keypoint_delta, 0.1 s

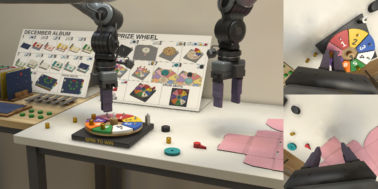R 252 309 1140, 0 100 0, 81 0 58, 66. L -116 351 1229, 0 100 0, 38 0 -92, 13. Base. Camera 421, 0 24 97, 100 1 0

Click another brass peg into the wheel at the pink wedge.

R500500500 L500508499494500513504500488 B500500500
